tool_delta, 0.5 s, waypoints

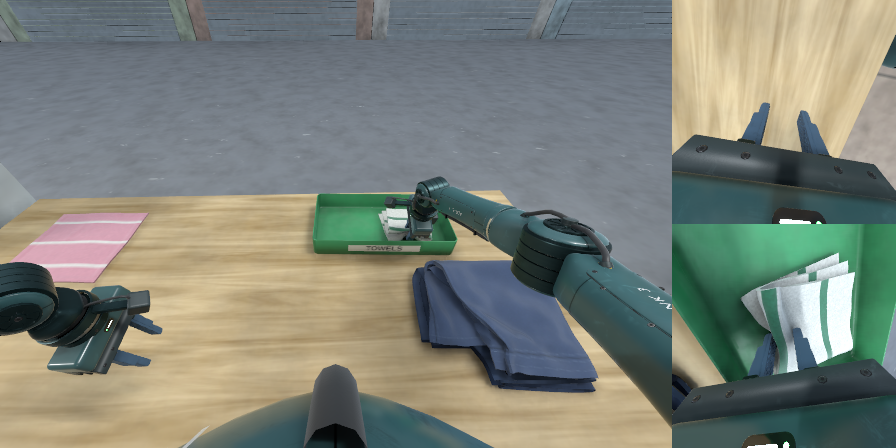R 220 552 578, -1 94 35, 1 -35 94, 26. L -324 460 201, 14 97 17, 1 18 -98, 40. Base. Head 0 42. Camera 1382, 0 67 74, 100 0 0

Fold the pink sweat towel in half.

R500503493500500500509 L501500500 B500500500 E500504
